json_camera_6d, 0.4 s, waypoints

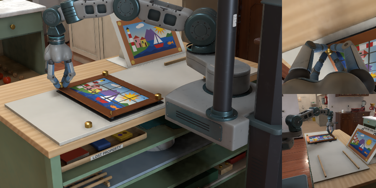R -310 -45 1796, 2 92 38, 89 16 -42, 19, tips 0 -19 156, 19 0 156, 0 20 156, -19 0 156. Base. Camera 1493, -2 -92 -38
{"arm": {"position": [-0.310, -0.045, 1.796], "rotation": [0.450, -0.348, 0.822, 0.893, 0.159, -0.422], "gripper": 0.019, "thumb": [0.000, -0.019, 0.156], "index": [0.019, 0.000, 0.156], "middle": [0.000, 0.020, 0.156], "ring": [-0.019, 0.000, 0.156]}, "base": [0.000, 0.000, 0.000]}

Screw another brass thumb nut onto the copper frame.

{"arm": {"position": [-0.311, -0.044, 1.797], "rotation": [0.855, -0.211, 0.475, 0.519, 0.319, -0.793], "gripper": 0.005, "thumb": [0.000, -0.011, 0.152], "index": [0.007, 0.001, 0.150], "middle": [0.000, 0.007, 0.151], "ring": [-0.007, 0.001, 0.150]}, "base": [0.000, 0.000, 0.000]}
